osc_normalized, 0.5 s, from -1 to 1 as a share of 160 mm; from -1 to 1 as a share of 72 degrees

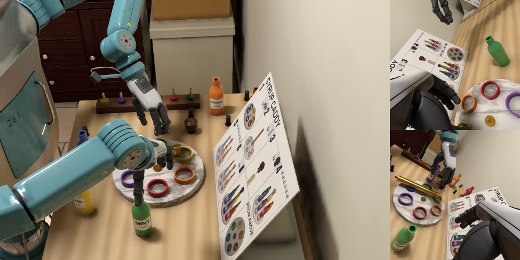R 496 -133 233, 0 0 -100, 21 98 0, 96, tips 15 -12 123, 21 106 124, 4 106 125. L 406 133 156, 3 2 -100, -85 52 -1, 41, tips 15 -19 124, 21 -75 125, 4 -75 125. Base. Camera 789 -874 1026, -20 74 -64, 97 23 -4

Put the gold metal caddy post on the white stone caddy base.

[0.000, 0.000, 0.000, 0.000, 0.000, 0.000, -1.00, 0.000, 0.000, 0.000, 0.000, 0.000, 0.000, 0.000, 0.000, 0.000, -0.020, 0.034, -0.075, 0.011, -0.002, -0.245, 0.04, 0.005, 0.014, 0.000, 0.000, -0.013, 0.000, 0.000, -0.019, 0.000, 0.000, 0.000, 0.000]
